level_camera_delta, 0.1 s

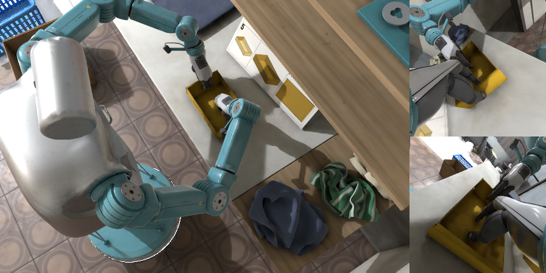R 3 1339 593, 1 100 1, -53 0 85, 17, tips 15 24 124, 15 70 125, 7 43 74. L -73 1323 710, 0 100 1, -52 -1 85, 7, tips 15 -33 124, 15 -65 126, 6 -44 74. Base. Camera 2155, -5 93 35, 100 5 0

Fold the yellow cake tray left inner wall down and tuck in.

R499511497499500501502t507498501i500500500m500500500 L501501503498500499493t503471486i506534484m500500497 B500500500
